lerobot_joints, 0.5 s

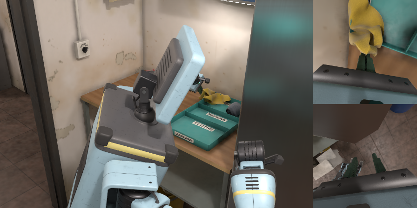R joints 102 46 -58 125 -94 103 48, 432 -178 201, 26 13 -96, 45 -89 0, 43. L joints 101 78 -89 40 -88 47 -83, 453 868 67, 43 40 -81, -59 -55 -59, 2. Torso joints 453. Base. Camera 63 -954 969, 6 88 -47, 100 -6 0
{"right_j1.pos": 102.3, "right_j2.pos": 45.9, "right_j3.pos": -58.3, "right_j4.pos": 124.6, "right_j5.pos": -93.7, "right_j6.pos": 103.3, "right_j7.pos": 47.8, "right_grip.pos": 39, "left_j1.pos": 100.6, "left_j2.pos": 78.2, "left_j3.pos": -89.4, "left_j4.pos": 40.3, "left_j5.pos": -88.2, "left_j6.pos": 46.7, "left_j7.pos": -83.4, "left_grip.pos": 2, "t1.pos": 453.4, "forward.pos": 0.0, "left.pos": 0.0, "turn_left.pos": 0.0}

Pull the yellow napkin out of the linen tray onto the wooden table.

{"right_j1.pos": 102.3, "right_j2.pos": 45.9, "right_j3.pos": -58.3, "right_j4.pos": 124.6, "right_j5.pos": -93.7, "right_j6.pos": 103.3, "right_j7.pos": 47.8, "right_grip.pos": 39, "left_j1.pos": 107.0, "left_j2.pos": 81.0, "left_j3.pos": -87.0, "left_j4.pos": 46.6, "left_j5.pos": -97.9, "left_j6.pos": 50.4, "left_j7.pos": -77.6, "left_grip.pos": 0, "t1.pos": 453.4, "forward.pos": 0.0, "left.pos": 0.0, "turn_left.pos": 0.0}
